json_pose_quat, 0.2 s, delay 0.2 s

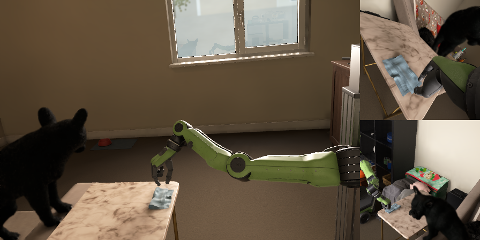R -114 -802 637, 7 -3 -100, 48 -88 6, 9, tips 15 30 125, 15 64 125, 6 44 74, -10 40 66. Camera 953 -524 1221, -94 -16 -29, -14 99 -10
{"arm": {"position": [-0.114, -0.802, 0.637], "rotation": [0.024, 0.968, 0.247, 0.030], "gripper": 0.009, "thumb": [0.015, 0.030, 0.125], "index": [0.015, 0.064, 0.125], "middle": [0.006, 0.044, 0.074], "ring": [-0.010, 0.040, 0.066]}}

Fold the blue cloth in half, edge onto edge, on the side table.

{"arm": {"position": [-0.114, -0.801, 0.632], "rotation": [0.025, 0.968, 0.246, 0.033], "gripper": 0.010, "thumb": [0.015, 0.029, 0.125], "index": [0.015, 0.065, 0.125]}}
